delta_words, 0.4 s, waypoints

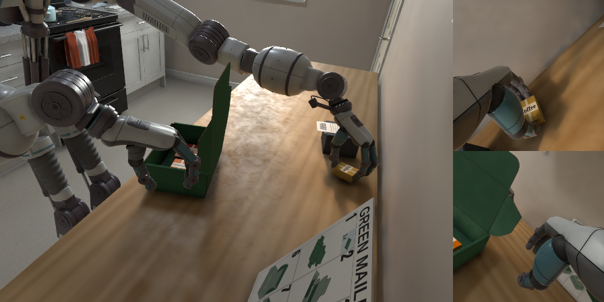R -92 413 545, 26 97 1, 96 -26 5, 59, tips 21 18 153, 30 98 155, 6 98 155. L 404 530 807, -2 99 -13, -70 8 71, 57, tips 21 -19 153, 30 -96 154, 6 -97 154. Base. Camera 1416, 4 52 85, 100 -7 0

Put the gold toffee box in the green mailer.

R up 1 away 1 tipaway 0 open 1t500499500i500500500m500500500 L left 9 up 41 away 14 tipaway 0 close 15t501486498i500509499m500505499 B498500500
